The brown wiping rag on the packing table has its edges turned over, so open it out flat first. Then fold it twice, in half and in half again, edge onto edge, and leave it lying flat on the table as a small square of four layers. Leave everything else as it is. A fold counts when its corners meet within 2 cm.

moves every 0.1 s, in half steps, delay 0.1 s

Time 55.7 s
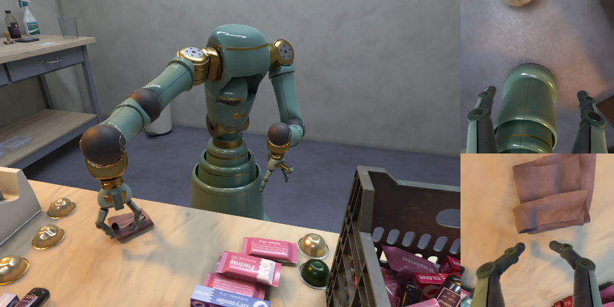C529 R449599354505599491586500551025t500482596i500518597e446561421 L533630439500600500414500448083t500550596i500451597e555608495

R494504526
R493498536
R492496544
R490498548e445500532
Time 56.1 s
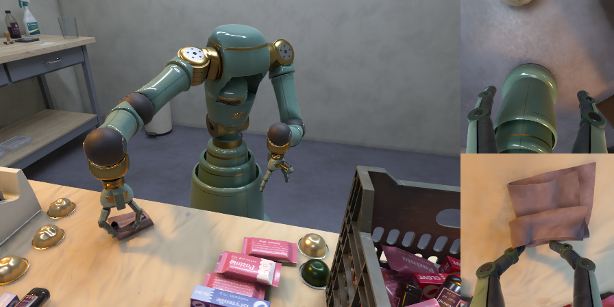C529 R448601358505599491586501551025t500482596i500518597e438565425 L533630439500600500414500448083t500550596i500451597e555608495

R491500546
R494502545
R494504543
R494500538
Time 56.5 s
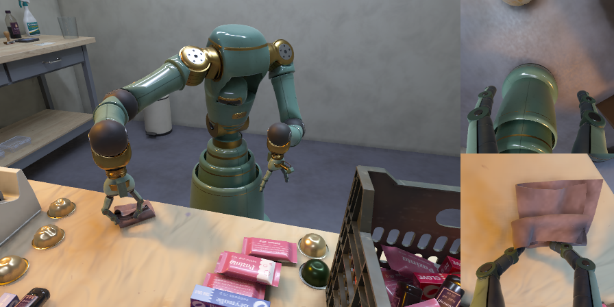C529 R446601368505599491586501551025t500482596i500518597e427564433 L533630439500600500414500448083t500550596i500451597e555608495

R495492535502498501500
R496476526
R495462518504500501500
R495450513506500502500
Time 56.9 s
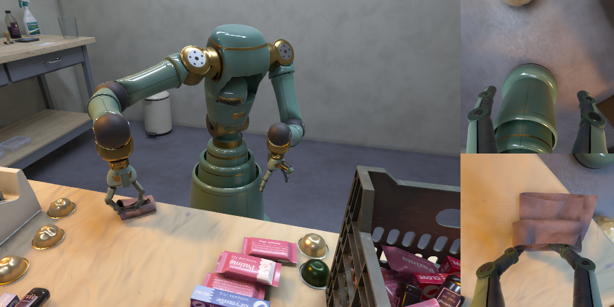C529 R445600374505600492586501552025t500482596i500518597e421560437 L533630439500600500414500448083t500550596i500451597e555608495

R496448509505500504500
R498464506503500503500
R500486504
hold
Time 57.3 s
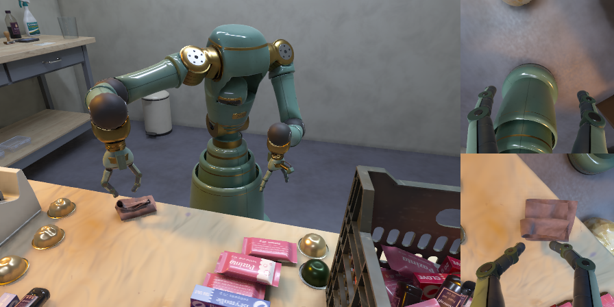C529 R444591376502600495586501552025t500482596i500518597e421559437 L533630439500600500414500448083t500550596i500451597e555608495

hold
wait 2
R499498502
R500498500
hold
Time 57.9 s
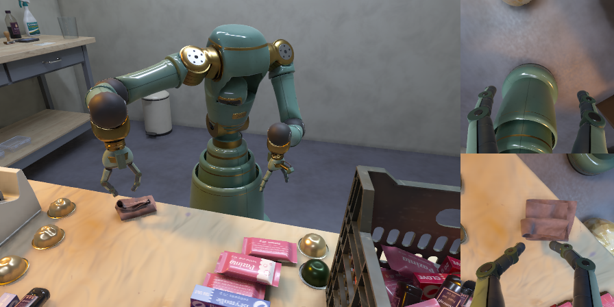C529 R444590376502600495586500552025t500482596i500518597e421559437 L533630439500600500414500448083t500550596i500451597e555608495

hold
hold
R498510523504508501500t500503499i500496499
R497524542507516503500t500510497i500486495
R498530540507516503500t500504499i500494498
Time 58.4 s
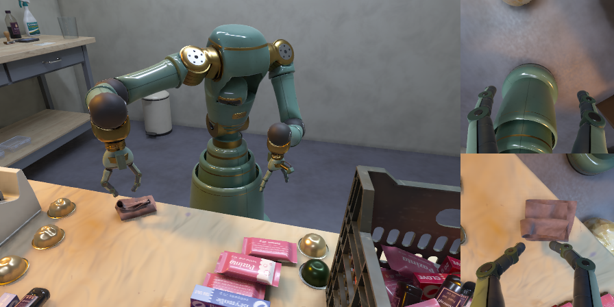C529 R444591377502600496587500550024t500482596i500517597e420558437 L533630439500600500414500448083t500550596i500451597e555608495

R498530527503510503500t500510497i500486495
R499532515501506503500t500496502i500506503
R499532508
R500526504
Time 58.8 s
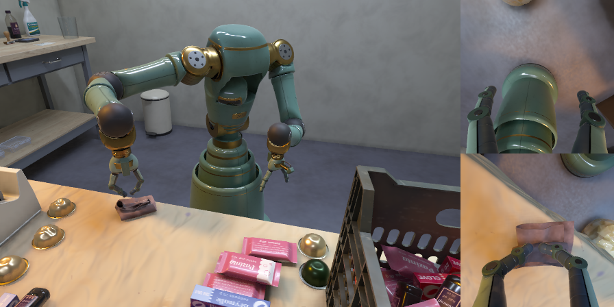C529 R443598383499600499591501542005t500491594i500506593e417556441 L533630439500600500414500448083t500550596i500451597e555608495

R501518503
R501510503
R501506503
hold
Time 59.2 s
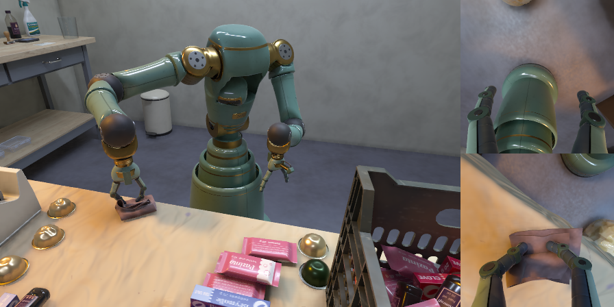C529 R443603383500600500591501542019t500485596i500514597e417557441 L533630439500600500414500448083t500550596i500451597e555608495

hold
R499502497
R500502489i500502500
R500502477i500502501
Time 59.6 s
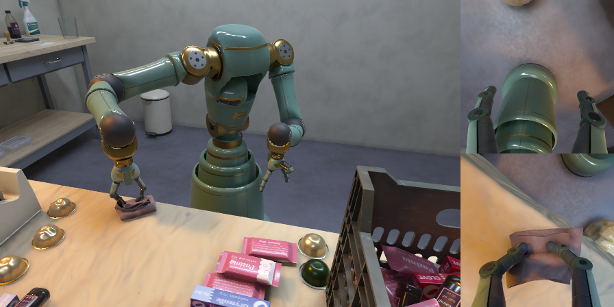C529 R443603382499600500591501542019t500485596i500515596e417557440 L533630439500600500414500448083t500550596i500451597e555608495

R501502468
R502502462
R501502460t500498501
R501502464
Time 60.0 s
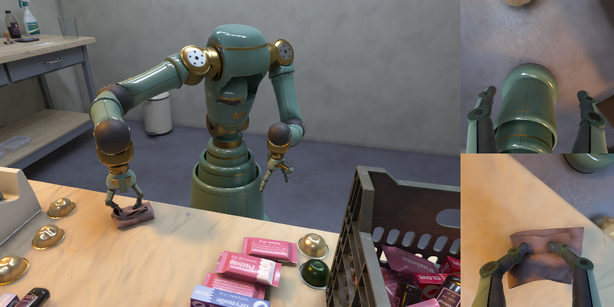C529 R443603375500600500591500542019t500485596i500516596e423563436 L533630439500600500414500448083t500550596i500451597e555608495

R501502475
R501500485
R502494494t500497501
R502478501
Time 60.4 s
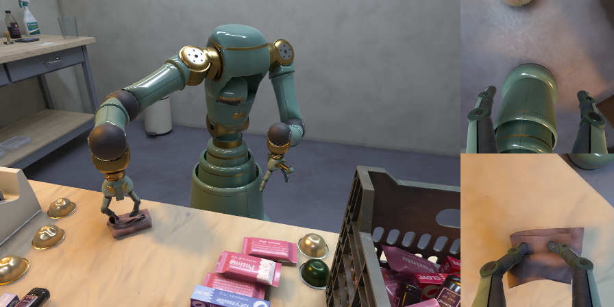C529 R443603370500600500591500542020t500485596i500516597e429565432 L533630439500600500414500448083t500550596i500451597e555608495

R501460503500504500500
R500452504500520500500t500501500i500499500
R501454503500538500500
R500468500500550500500
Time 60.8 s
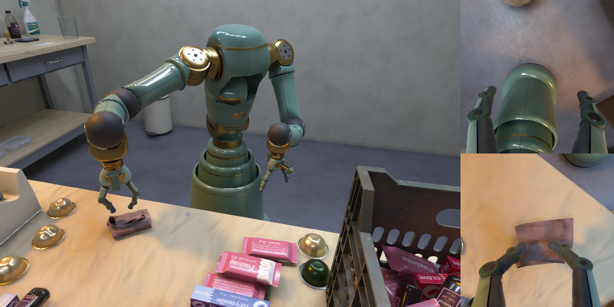C529 R443595370500600500594500533022t500483597i500516597e429563431 L533630439500600500414500448083t500550596i500451597e555608495

R501482498500552500500t500501499
R503492499498552499500
R503494497498552499500
R503496497500550500500
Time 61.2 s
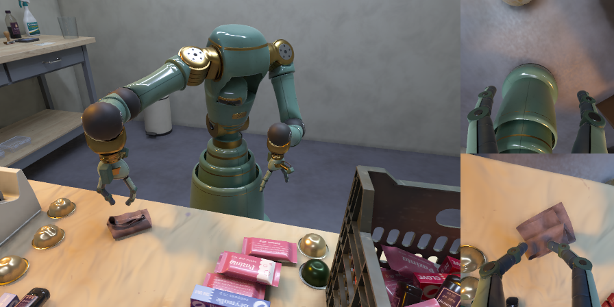C529 R444592369500600500600500495020t500485596i500516597e430563430 L533630439500600500414500448083t500550596i500451597e555608495

R506496496500550500500
R507496494500552500500
R505496493500554500500
R507496494500554500500
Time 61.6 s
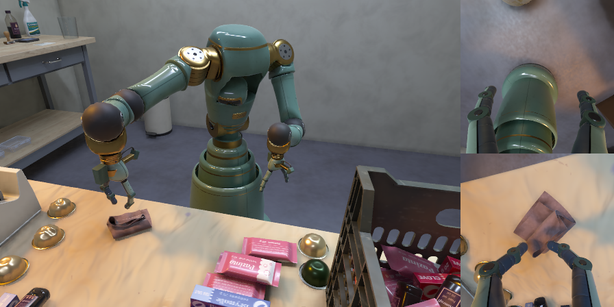C529 R445592367500600500591500458020t500485596i500516597e433563428 L533630439500600500414500448083t500550596i500451597e555608495

R507496492500554500500
R508496490500554500500
R508496490498554499500
R511498489497554501500
